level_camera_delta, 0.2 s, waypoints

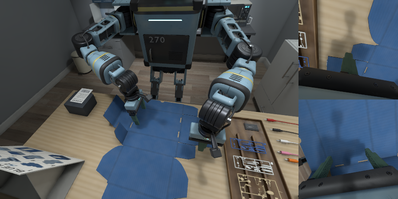R -80 555 465, 17 99 -4, -27 1 -96, 94. L 169 545 274, -1 100 0, -96 -1 27, 0. Base. Camera 602, -5 70 72, 100 7 0

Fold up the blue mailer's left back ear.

R501531501500500500500 L500501500499500500501 B500500500
